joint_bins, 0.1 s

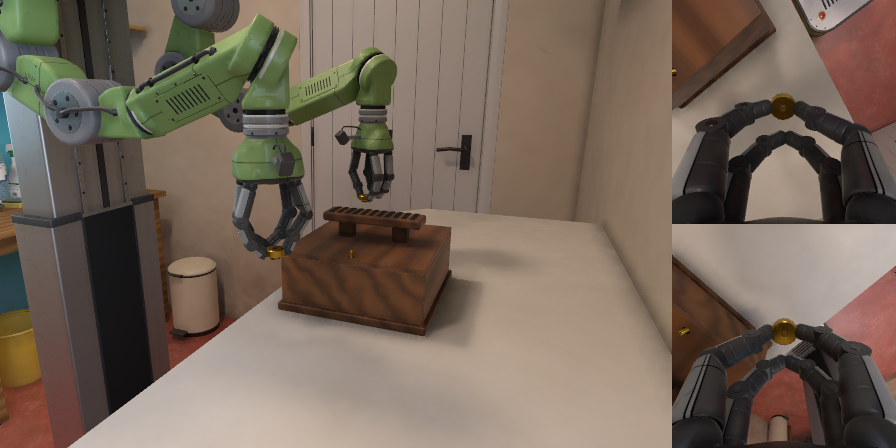R joints -1 -32 82 60 124 143 -102, 446 -189 134, 1 0 -100, -68 -73 -1, 18, tips 19 -16 146, 18 18 146, -18 6 146, -18 -4 146. L joints 3 -24 76 60 123 145 83, 465 219 132, 1 0 -100, -81 59 -1, 18, tips 18 16 146, 18 -18 146, -18 -3 146, -18 7 146. Torso joints 848. Base. Camera 763 -740 333, -36 90 -26, 93 37 0

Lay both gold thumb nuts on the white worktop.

130 127 122 135 126 130 150 6 128 128 128 128 128 128 128 128 128 128 128 128 131 123 128 130 133 122 109 7 128 128 128 128 128 128 128 128 128 128 128 128 128 128 128 128
